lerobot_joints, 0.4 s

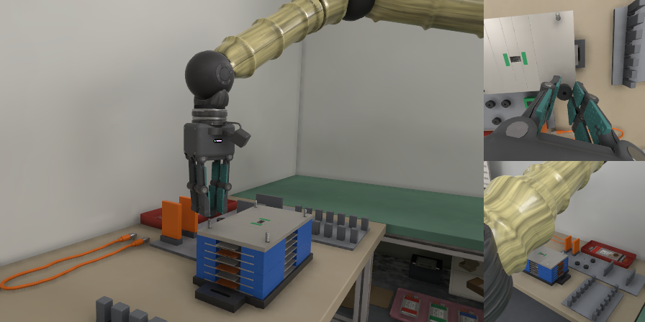R joints 107 10 51 82 -65 -59 -84, 812 56 974, -1 -1 -100, 60 80 -1, 24. Torso joints 772. Base. Camera 596 612 1130, 27 -96 -13, -96 -27 3
{"j1.pos": 106.5, "j2.pos": 9.8, "j3.pos": 50.5, "j4.pos": 81.9, "j5.pos": -64.7, "j6.pos": -58.9, "j7.pos": -84.5, "grip.pos": 22, "t1.pos": 772.4, "forward.pos": 0.0, "left.pos": 0.0, "turn_left.pos": 0.0}

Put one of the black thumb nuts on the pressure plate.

{"j1.pos": 106.1, "j2.pos": 9.7, "j3.pos": 49.9, "j4.pos": 82.2, "j5.pos": -65.3, "j6.pos": -57.5, "j7.pos": -84.0, "grip.pos": 18, "t1.pos": 772.4, "forward.pos": 0.0, "left.pos": 0.0, "turn_left.pos": 0.0}
